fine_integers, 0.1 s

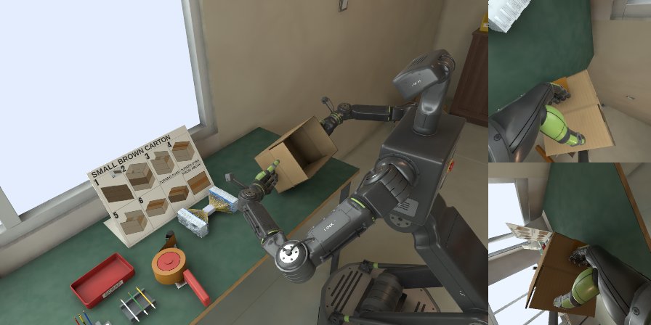R 467 -180 158, -12 94 32, 51 34 -79, 85, tips 15 -2 124, 21 96 125, 4 99 125, -12 96 122, -27 96 106. L 468 130 160, -12 -94 32, -51 34 79, 84, tips 15 2 125, 21 -96 125, 5 -98 125, -13 -96 121, -28 -96 106. Base. Camera -120 1002 942, 52 -62 -58, -79 -61 -6
46726,-18024,15792,-11750,-4368,-3985,8516,1477,-243,12426,2064,9637,12494,431,9908,12510,-1240,9637,12189,-2726,9642,10636,46822,13049,16050,11712,-4409,3958,8411,1502,249,12462,2108,-9559,12533,454,-9766,12486,-1277,-9619,12142,-2768,-9646,10627,0,0,0

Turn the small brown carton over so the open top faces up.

47185,-17063,16262,-11584,-2912,-2765,8937,1492,-243,12362,2058,9618,12497,431,10608,12610,-1243,9598,12194,-2753,9753,10585,47190,12058,16524,11556,-2978,2869,8882,1508,240,12465,2103,-9564,12529,354,-10666,12586,-1273,-9637,12140,-2762,-9662,10619,3,3,2
